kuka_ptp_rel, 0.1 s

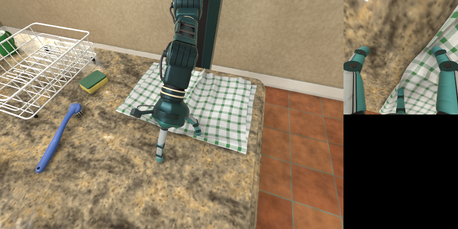R joints -14 61 34 -14 -56 -159, 717 130 16, 2 0 -100, -100 7 -2, 148, tips 0 -84 153, 73 42 153, -72 42 152. Torso joints 675. Camera 988 247 498, -57 -24 -79, -34 94 -4

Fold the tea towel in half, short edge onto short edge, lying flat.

PTP_REL {A1 0.00, A2 -0.09, A3 0.21, A4 0.03, A5 -0.11, A6 -0.05}
GRIP(136.4)
